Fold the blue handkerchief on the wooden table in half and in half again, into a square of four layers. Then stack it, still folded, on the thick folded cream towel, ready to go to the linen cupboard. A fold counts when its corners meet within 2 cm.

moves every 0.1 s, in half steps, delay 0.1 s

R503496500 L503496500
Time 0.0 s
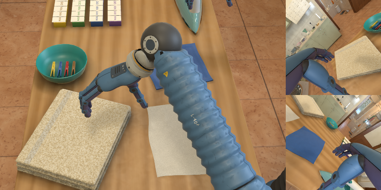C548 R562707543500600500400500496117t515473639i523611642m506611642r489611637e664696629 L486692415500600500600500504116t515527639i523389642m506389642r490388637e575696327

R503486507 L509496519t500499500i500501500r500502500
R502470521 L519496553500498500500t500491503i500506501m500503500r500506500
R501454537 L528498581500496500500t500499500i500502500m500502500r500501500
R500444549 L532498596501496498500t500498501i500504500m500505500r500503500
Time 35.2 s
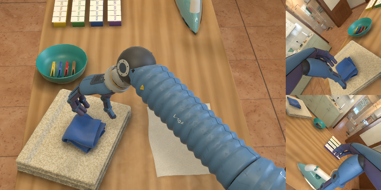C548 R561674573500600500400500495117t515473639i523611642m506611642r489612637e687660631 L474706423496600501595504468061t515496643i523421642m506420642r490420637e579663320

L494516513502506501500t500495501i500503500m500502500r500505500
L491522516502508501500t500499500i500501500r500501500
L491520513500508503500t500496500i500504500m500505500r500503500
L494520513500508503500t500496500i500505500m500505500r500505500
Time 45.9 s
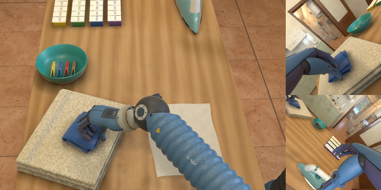C548 R561674573500600500400500496117t515473639i523611642m506611642r489612637e686660631 L472730421474596510590528466013t515470645i523443641m506441641r490443638e583681310

L498498499t501489499i499507499m500506499r500505500e494498508
L498496499501500498500m500505500r500505500
L498494499499500494500t500491499i499507499m500504500r500504500
L499492502497500493500i499508498m500504500r500503500
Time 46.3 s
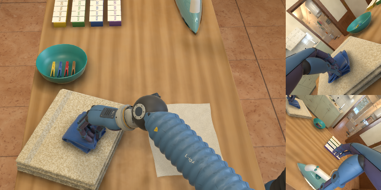C548 R561674573500600500400500496117t515473639i523611642m506611642r489612637e686661631 L471730421474596510590528467002t515463644i522447641m506447641r490449638e583680311

L496492502495500489500t501489498m500504499r500503500
L494492501494500484500t501488498i499508497m500504499
L496492499495500487500t501487498i499508497m500504499r500502500
L498494499497500490500t501486498i499509497m500504499r500502500
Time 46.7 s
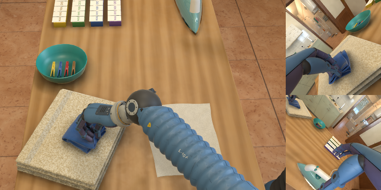C548 R561674573500600500400500496117t515473639i523611642m506611642r489612637e686661631 L470729422483598506592518466000t515464644i522449641m506449641r490452638e580676315

L501496498498500496500m500504499
Lt501485498m500504499r500502500
Li499509497m500505499
Lt501484498
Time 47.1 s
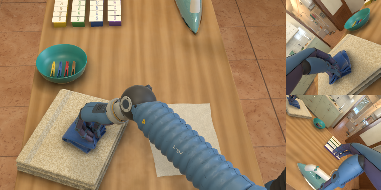C548 R561674573500600500400500496117t515473639i523611642m506611642r489612637e686661631 L470729422486599505593515466000t515464644i523450641m506450641r490454638e580676316

Lr500501500
Lm499505498
Lr500501500
L501490498500502500500
L497478498500504500500
L493472493500510500500
L489474487500520500500e498496503
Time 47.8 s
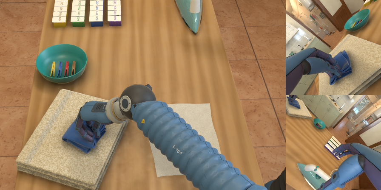C548 R561674573500600500400500496117t515473639i523611642m506611642r489612637e686661631 L470728422486599505592515464000t515464643i524451642m506450642r490456638e580675316

L490486483502524501500e502500497
L493502483502522501500e498512499
L498514489500514500500
L502522494
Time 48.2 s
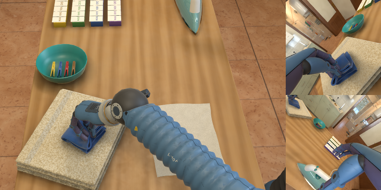C548 R561674573500600500400500496117t515473639i523611642m506611642r489612637e686661631 L467726419487599507585515450000t515464643i524451642m506451642r490456638e581676314

L502510497
L504504498
hold
hold
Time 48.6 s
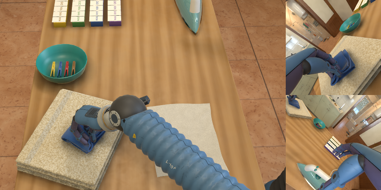C548 R561674573500600500400500495117t515473639i523611642m506611642r489612637e686661631 L467729418487599507585515449000t515464643i524451642m506451642r490456638e581677314

hold
hold
L504496498501502498500i498508497
L505496496500502497500t501488499i498506498m500503499r500499500
L506498495500502497500t500499501i499499500m500498500r500493500
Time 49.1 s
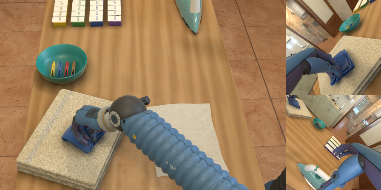C548 R561674573500600500400500496117t515473639i523611642m506611642r489612637e686661631 L468729418488599507584514448000t515464644i523451642m506451642r490456638e581677314

L506498495498502496500t500503500m500499500
L506496495497500493500t500507500i500495500m500495500r500491500
L505494496495500489500t501506500i500497500m501497500r500496500
L507494497492500487500t501506500i500494500m501494500r500495500
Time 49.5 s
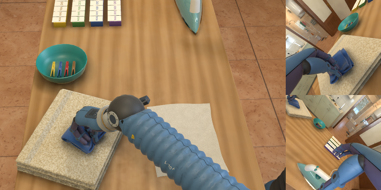C548 R561674573500600500400500496117t515473639i523611642m506611642r489612637e686661631 L469729417492599506585510448007t515469644i523447642m506447642r490447638e581677314

L507494497492500487500t500502500i500499500m500499500r500498500
L505492496492500487500t500504500i500496500m500496500r500495500
L503490495492500487500t499503500i500499500m500499500r500498500
L505480496t500506500i500495500m500495500r500495500
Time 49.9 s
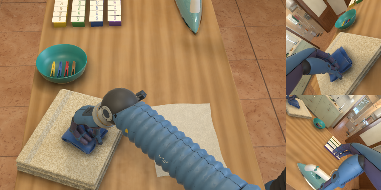C548 R561674573500600500400500495117t515473639i523611642m506611642r489612637e686661631 L470728417503600499585497447016t515473644i523443642m506443642r490442638e578674319

L508472496498500496500t500502500i500499500m500499500r500499500e497480510
L513458492500500500500t500505500i500496500m500496500r500496500e503478500
L519448491500500503500t500502500i500499500m500499500r500499500
L520452492504498505500t500506500i500495500m500495500r500495500
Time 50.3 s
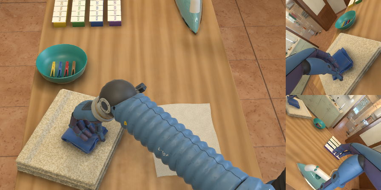C548 R561674573500600500400500496117t515473639i523611642m506611642r489612637e686660631 L473721415503600499585496447023t515477644i523439642m506439642r490439638e579670318

L517456497504498508500t500502500i500499500m500499500r500499500
L516460499504498508500t500505500i500496500m500496500r500496500
L516460502504498508500t500502500i500499500m500499500r500498500
L518458503505498506500t500505500i500495500m500495500r500495500
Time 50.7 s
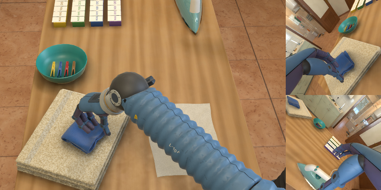C548 R561674573500600500400500496117t515473639i523611642m506611642r489612637e686661631 L475714416499600501586502449030t515481644i523436642m506436642r490436638e581668314

L518458503504498505500t500502500i500498500m500498500r500498500e507480493
L517462504504498505500t500505500i500495500m500495500r500496500
L517464507503498507500t500507499i500494500m500494500r500494500
L511478505502498504500t500510499i500491500m500491500r500491500
